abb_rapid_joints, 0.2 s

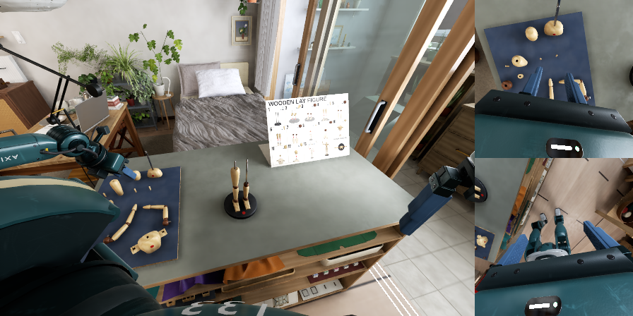R joints 95 37 -60 121 -69 115 -90, 326 -133 363, 0 0 -100, 0 -100 0, 110. L joints 79 118 -97 112 -99 48 17, 290 593 150, 40 14 -90, 33 -94 0, 45. Torso joints 491. Base. Head 31 38. Camera 103 45 571, 67 41 -62, 52 -86 0
T_ROB_R: MoveAbsJ [94.6,37.1,-60.4,121.0,-68.7,115.0,-90.3], vmax, fine, tool0;
T_ROB_R: g_MoveTo 110.0;
T_ROB_L: MoveAbsJ [78.8,117.8,-96.9,111.8,-99.2,48.1,17.1], vmax, fine, tool0;
T_ROB_L: g_MoveTo 44.7;
Set_torso [491.4];
Set_base [0.0,0.0,0.0];
Set_head [31.2,38.4];

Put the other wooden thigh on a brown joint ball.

T_ROB_R: MoveAbsJ [94.6,37.0,-60.5,120.9,-68.7,115.0,-90.2], vmax, fine, tool0;
T_ROB_L: MoveAbsJ [78.9,118.2,-100.6,101.9,-89.4,43.8,0.5], vmax, fine, tool0;
Set_base [0.0,0.1,0.0];
